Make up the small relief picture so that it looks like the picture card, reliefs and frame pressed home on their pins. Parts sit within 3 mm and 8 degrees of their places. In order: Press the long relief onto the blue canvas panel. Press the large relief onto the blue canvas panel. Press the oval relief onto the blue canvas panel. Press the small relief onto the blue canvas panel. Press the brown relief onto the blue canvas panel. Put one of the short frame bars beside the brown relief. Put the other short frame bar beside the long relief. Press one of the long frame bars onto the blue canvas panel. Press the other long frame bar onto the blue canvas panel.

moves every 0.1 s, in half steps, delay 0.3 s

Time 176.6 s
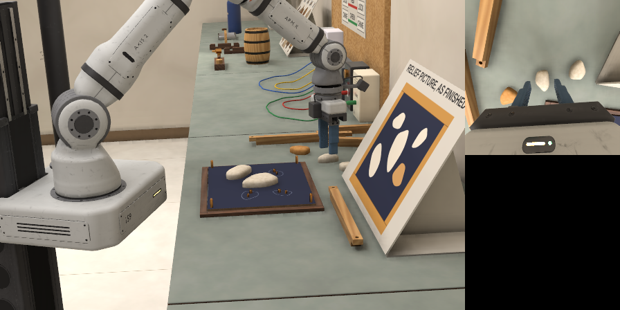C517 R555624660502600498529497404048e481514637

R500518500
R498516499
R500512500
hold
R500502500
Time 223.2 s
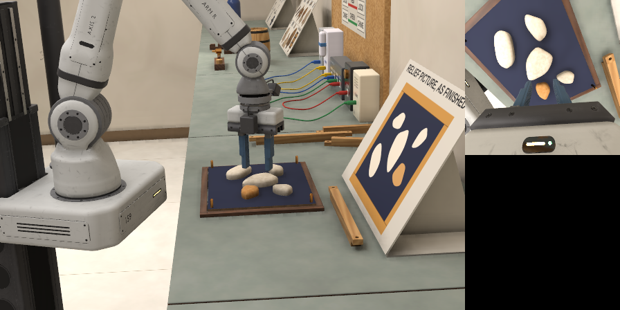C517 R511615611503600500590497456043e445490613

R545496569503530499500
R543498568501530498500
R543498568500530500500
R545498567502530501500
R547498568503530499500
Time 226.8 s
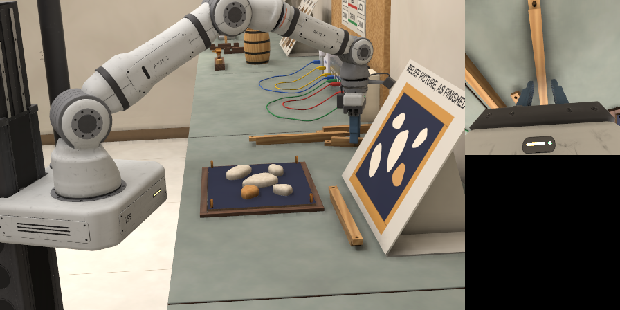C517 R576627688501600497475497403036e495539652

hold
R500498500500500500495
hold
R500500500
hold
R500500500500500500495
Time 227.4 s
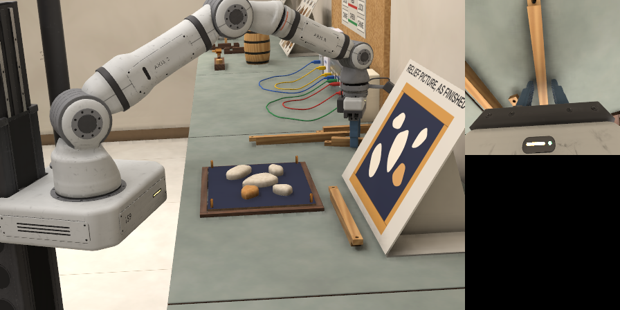C517 R576628688501600497475497403036e496539652

hold
R500500500500500500495
hold
R500498500500500500495
hold
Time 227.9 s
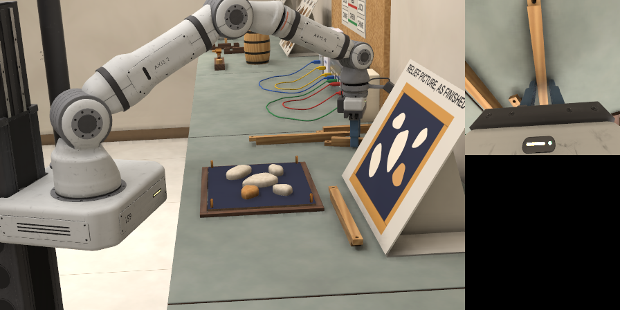C517 R576629688501600497475497403022e496540652

R500498500500500500495
hold
R498500499500500500495
hold
R500498500500500500504
hold
R500500500
R500498500
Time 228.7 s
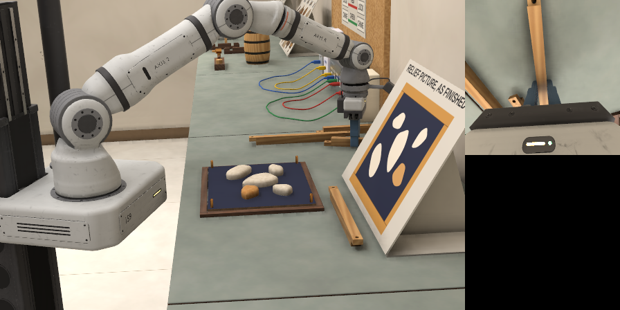C517 R576629687501600497475497403017e496539652

R498484499
R495466496
R482450490500498500500
R465446485500496500500
R446458479500492500500
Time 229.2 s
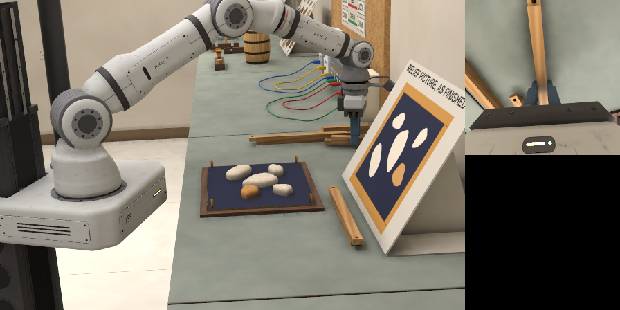C517 R576626687501600497475497403017e495539652

R433474474500490500500
R426486469500490500500
R423488465500490500500
R424490464499490502500
R427492462499492502500
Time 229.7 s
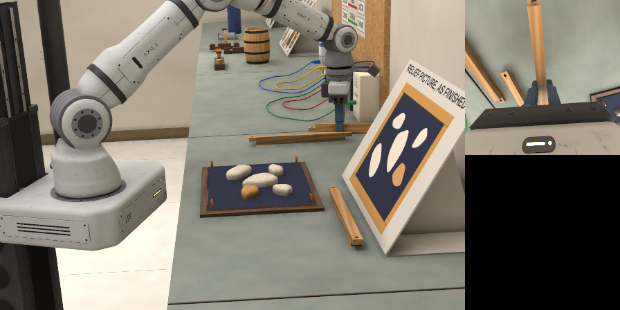C517 R562616681502600497482498402017e483520647

R429496461499492502500
R429496457500490500500
R433496452500490500500
R438496447499492502500
R442496443499494502500
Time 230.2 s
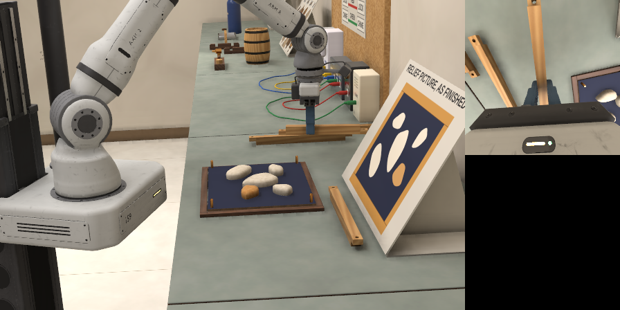C517 R544615672502600497490497401017e473508641

R445498440500494500500
R446498438500492500500
R448498439499492502500
R451498436497494501500
R453498432498496499500
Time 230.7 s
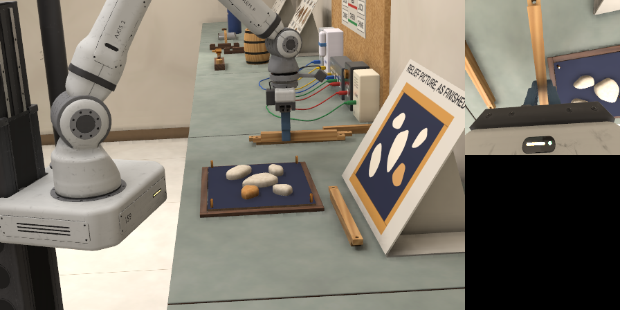C517 R527614655502600498498498400017e458497631

R458498430500496500500
R461500429500496500500
R466500427
R469498424
R476498423499498502500
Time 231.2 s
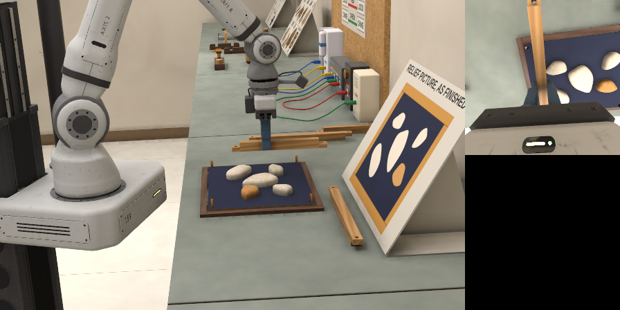C517 R515614637502600498503498400017e448492623

R479500422
R480500420
R482500419498500499500
R484502419
R487504418
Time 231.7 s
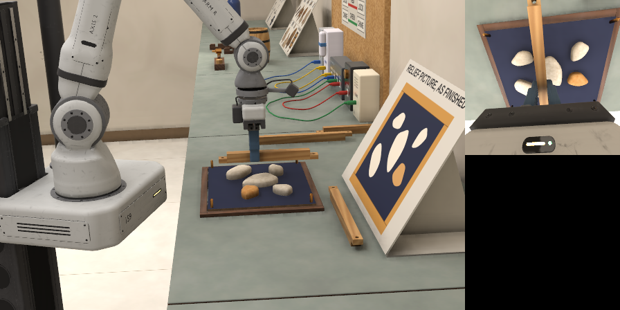C517 R509614619502600498504498400017e444490617

R487504418
R487506418
R488514421
R492520427
R496520448
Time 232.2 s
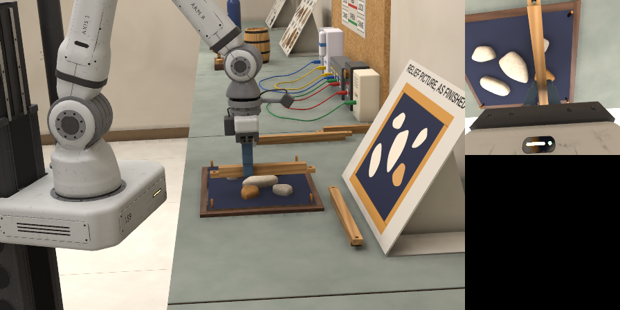C517 R504615597502600498504498400017e441489610

R499516471
R503508488
hold
R500500500
hold
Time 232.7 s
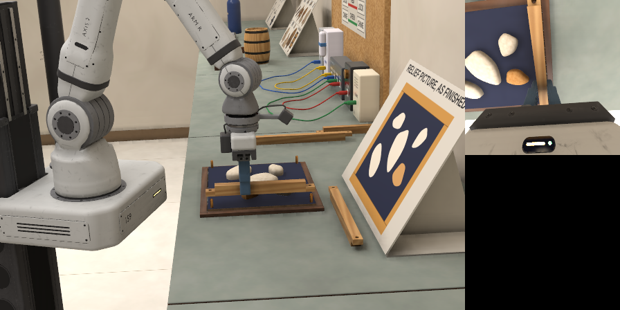C517 R503619583502600498504498400017e445491604

hold
hold
R499500502500498500500
R499502502
R499504502
R500504500
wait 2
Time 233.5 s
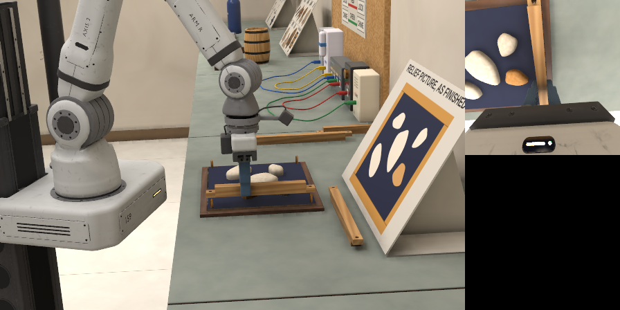C517 R503620583502600497505497400017e446491604

hold
R502500501
hold
R502502501
hold
R500502500
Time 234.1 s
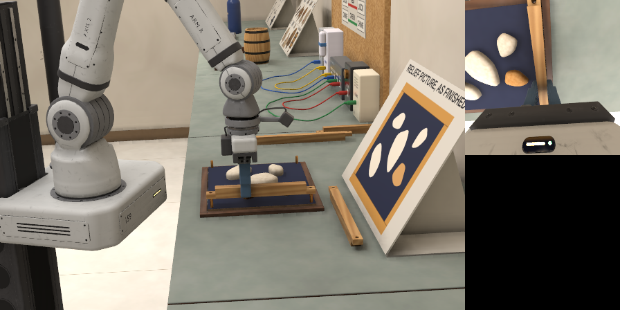C517 R503620583502600498505497400017e446491604

hold
hold
R500502500
hold
R500502500
R500502500
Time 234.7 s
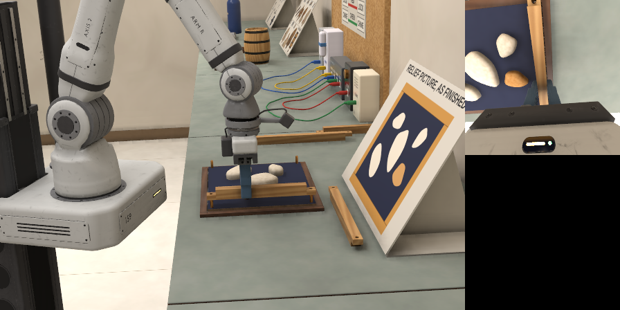C517 R503621583502600498505497400017e447492603

hold
R500504500
hold
R500504500
R500506500
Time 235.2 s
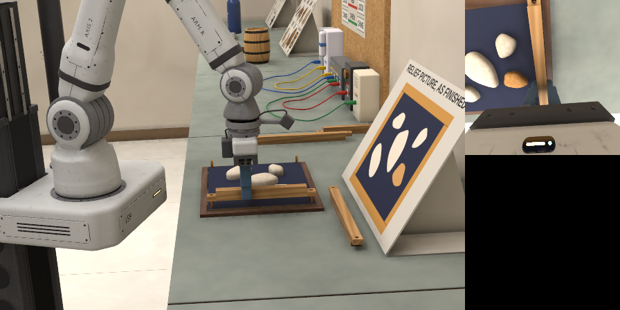C517 R503622583502600497505497400017e447492603

R500506500
R500506500
R500506500
R500506500
R500504500
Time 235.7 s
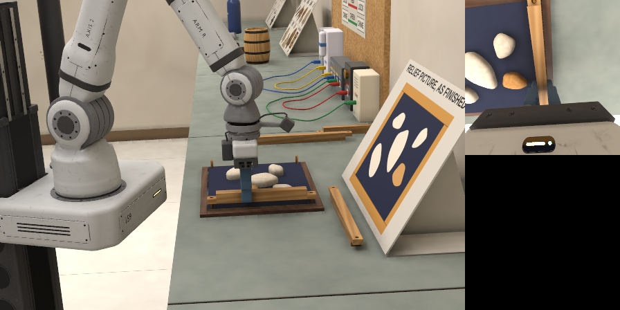C517 R503623583502600497505497400017e449492603

hold
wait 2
R497502501500500500490
R497504501
R498504499
R500504500
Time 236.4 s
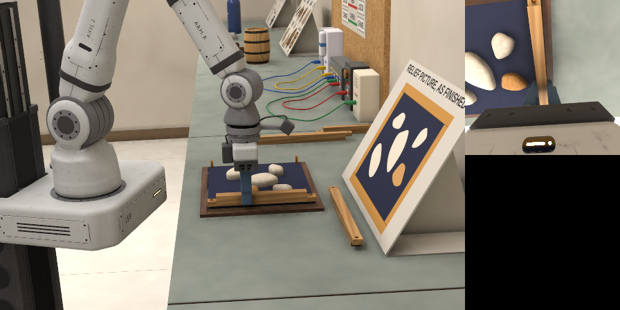C517 R503624583502600498505497400017e450493602

R500504500
R499504502
R499504502
R500506500
R500508500
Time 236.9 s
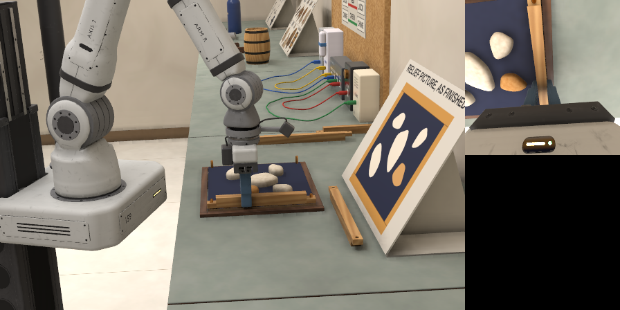C517 R503626583502600498505497400017e451493602

R500510500
R500512500
R500514500
R500516500
R500518500
R500520500
R500522500
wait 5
R499514502
R499508502
R500504500
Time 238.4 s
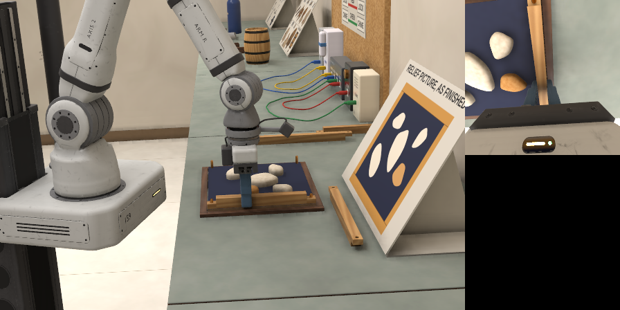C517 R503626583502600497505497400017e451493602

R500502500
R500500500
R500496500
hold
hold
hold
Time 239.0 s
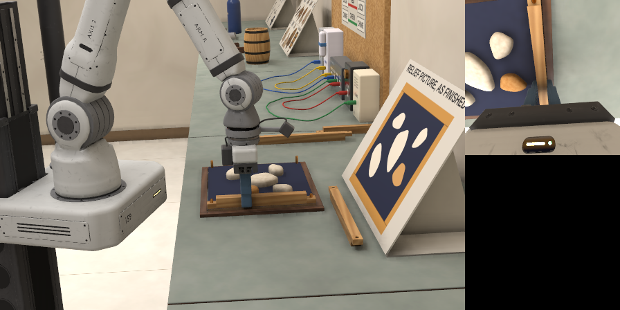C517 R503625583502600498505497400017e450493602

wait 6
R499502502
R500506500
R500508500
R499506502
R499510502
R499512502
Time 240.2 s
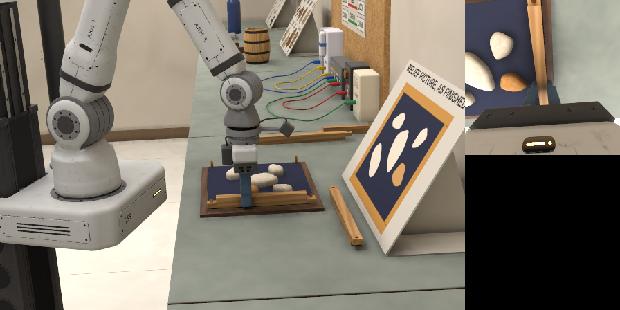C517 R503626583502600497505497400017e451493602

R499516502
R499518502
R499520502
R499524502
R499526502
R500528500
R500532500
R500534500
hold
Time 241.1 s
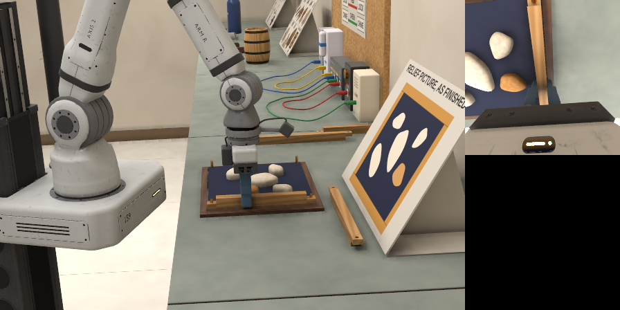C517 R503626583502600497505497400017e451493602

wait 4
R500524500
R499520502
R499514502
R499510502
R499506502
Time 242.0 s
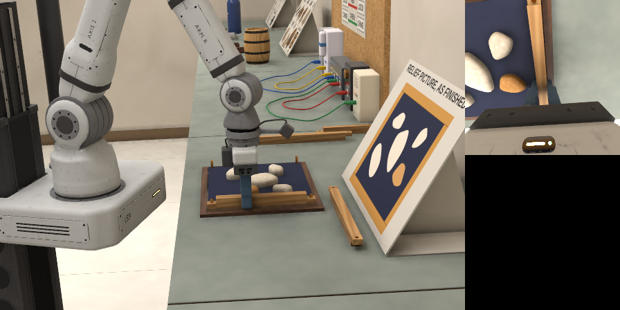C517 R503626583502600498505497400017e452494602

R499502502
R499500502
R499498502
R500498500
R500498500
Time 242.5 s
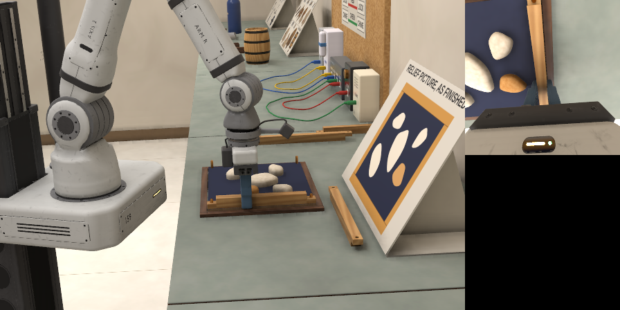C517 R503626583502600497505497400017e451493602

hold
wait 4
R500502500
R500504500500500500515
R500504500500500500510
hold
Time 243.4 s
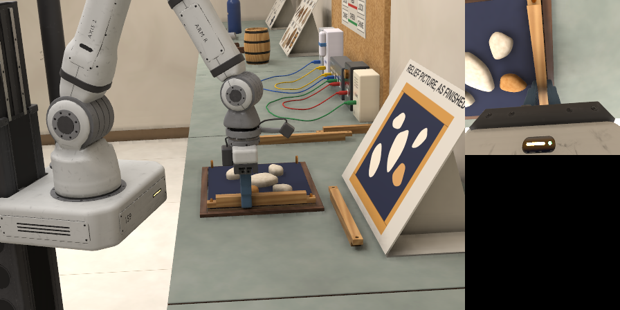C517 R503626583502600497505497400017e451493602

hold
hold
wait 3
R500486500
R499468502
R500446504
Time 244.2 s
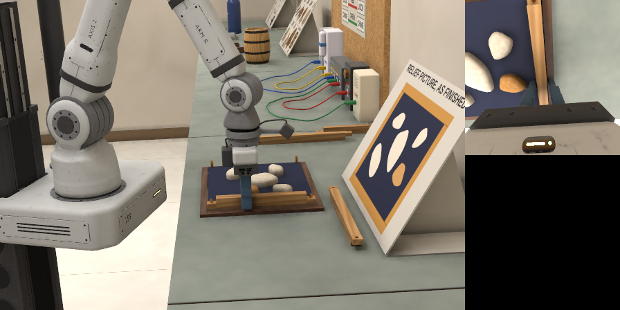C517 R503626583502600498505497400027e451493602

R500432511500500500509
R499430528
R500438546
R499450558
R501458565
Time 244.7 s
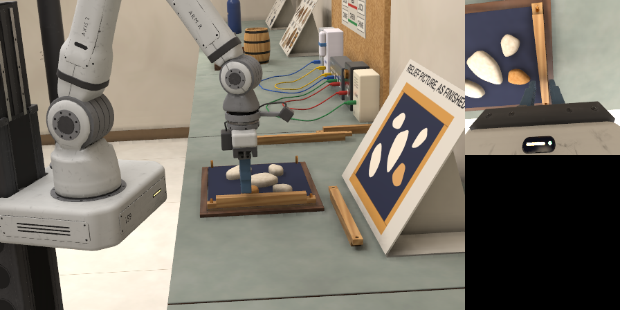C517 R503616584502600497505497400027e443490605

R498468571
R498474571
R499484554
R499492532
R500498515
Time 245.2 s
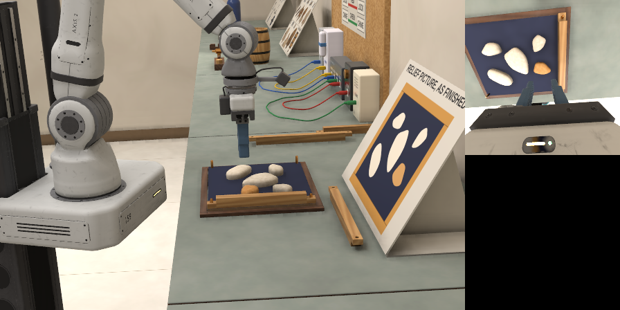C517 R503602602502600497505497400036e429487613

hold
R500500500
hold
hold
hold
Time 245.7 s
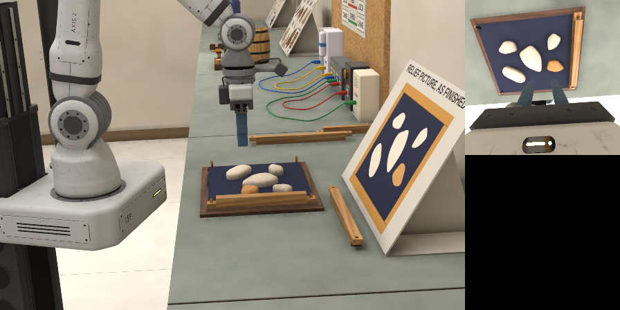C517 R503600608502600497505497400036e428487614

R509500515
R519500532
R534502553
R545504567501498498500
R549504575
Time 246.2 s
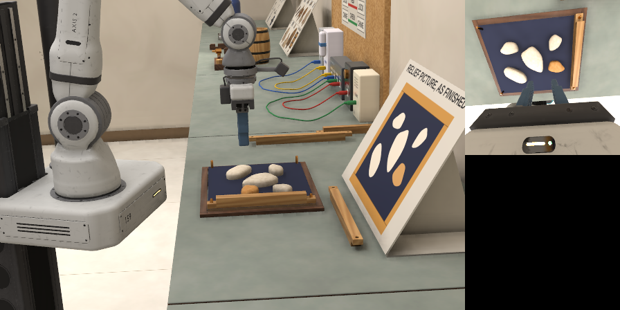C517 R505600611502600497505497400036e430487614

R550504578
R550506578
R552508576
R552508576501500498500
R550508576
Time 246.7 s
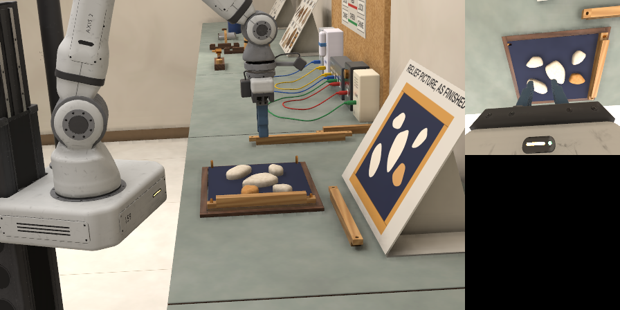C517 R517602631502600497505497400036e442489619

R550510576
R550510576
R550510578
R548510577501500498500
R549510575
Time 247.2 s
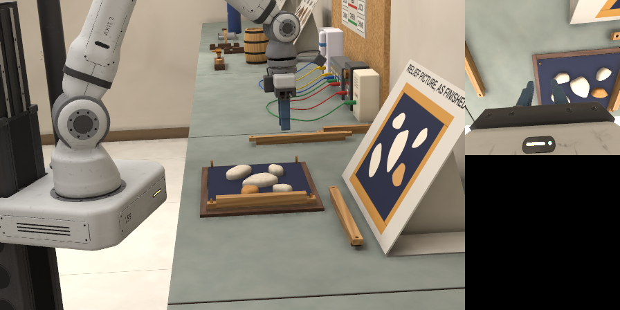C517 R531604651503600497505497400036e455495628

R550510576
R550510576
R549512575501500498500
R546512576
R548512577
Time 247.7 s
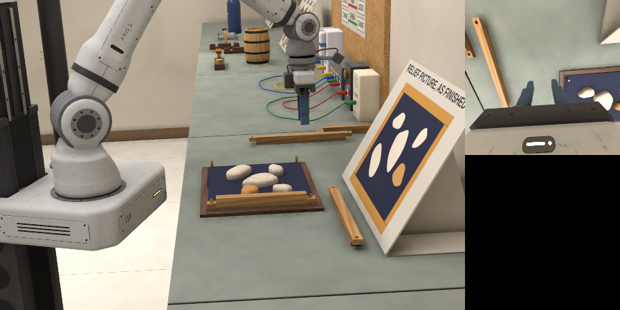C517 R544607672503600497505497400036e468504639

R550512576501498498500
R549514575
R549514575502500496500
R549516575
R549518573
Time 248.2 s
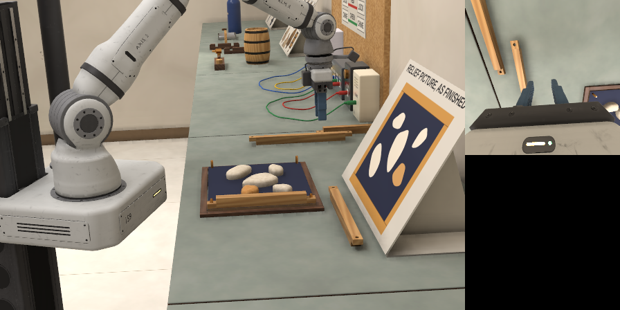C517 R556610690504600497506497400036e477515649

R549524573
R548530572
R544534564
R532528546
R520520526
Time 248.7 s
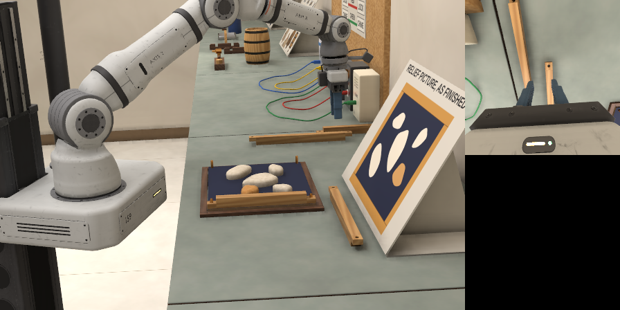C517 R569615710505600497505497400036e488535661

R509508510
R503502503
hold
hold
hold
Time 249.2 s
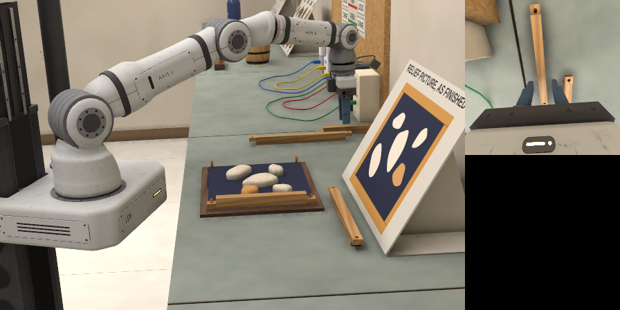C517 R575621719505600498505497400036e494556668

R500504500
R500510500
R500518500
R500524500
R500526500
R500524500
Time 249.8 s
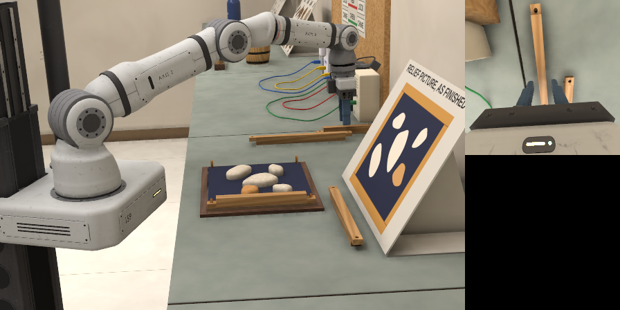C517 R575622719505600498505497400036e494556668

R500518500
R500510500
R502504501
hold
hold
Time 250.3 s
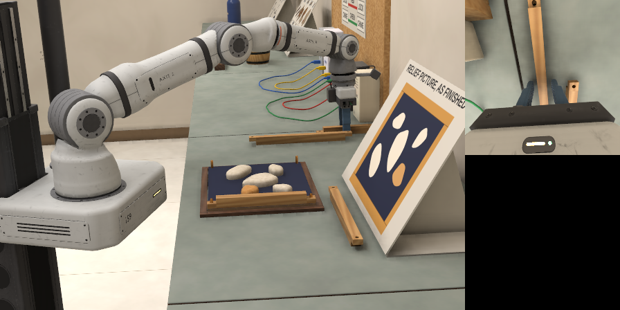C517 R575628719505600498505497400036e495558669

R500498500500500500495
hold
hold
R498500499500500500495
hold
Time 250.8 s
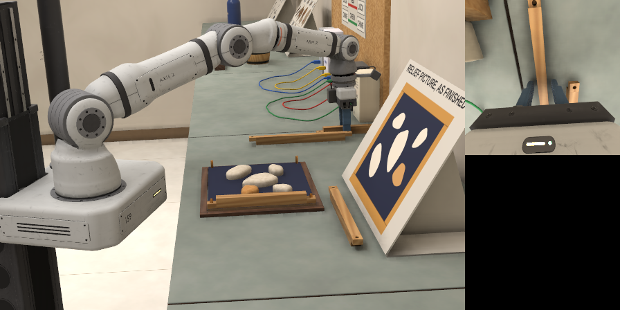C517 R575628719505600498505497400031e495559669

R500498500500500500495
hold
R500500500500500500495
hold
R500500500500500500495
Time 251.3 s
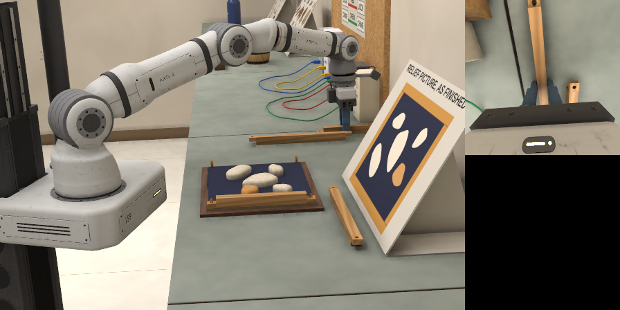C517 R575628719505600498505497400021e495558669

hold
R500500500500500500495
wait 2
R498484499500500500504
R494468498
R482452486
R470448474
R458456461
R447474451
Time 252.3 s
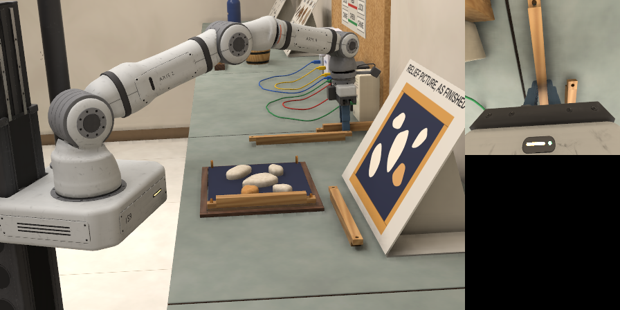C517 R575625719505600498505497400017e494556668

R441486445
R440488442
R442492443
R442494443
R442494443
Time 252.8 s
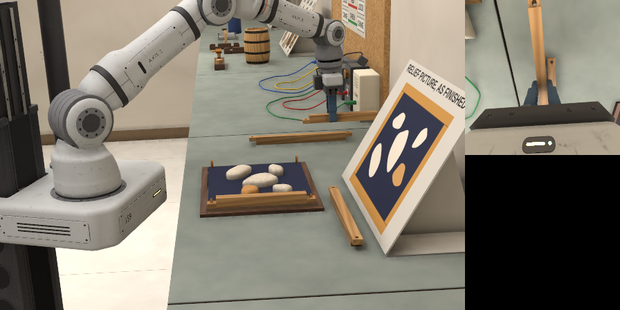C517 R561616707506600498505498400017e483526659

R442494443
R442494443
R442496443
R442496443
R443498445499502502500
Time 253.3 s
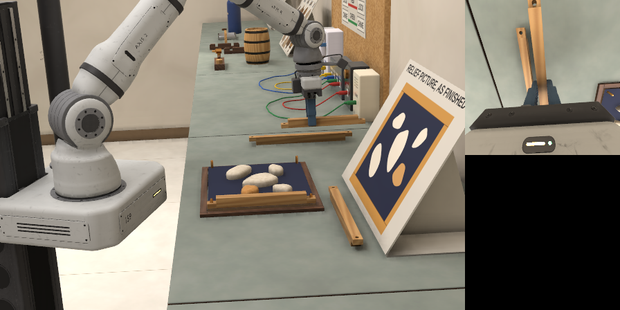C517 R547615693506600498506498400017e474513651

R444500444
R442500443
R442500443
R442500443
R442502443
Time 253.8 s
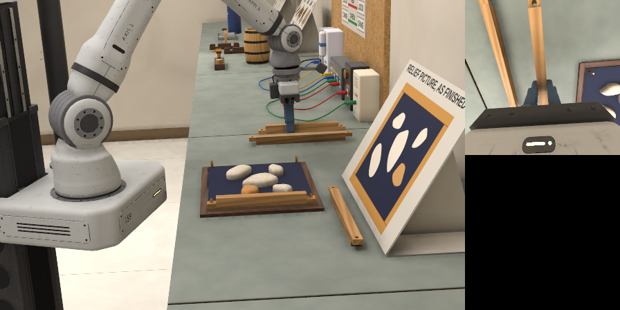C517 R530614676505600498505497400017e461500640

R441502445
R441502445
R443504445
R445510446
R450516448
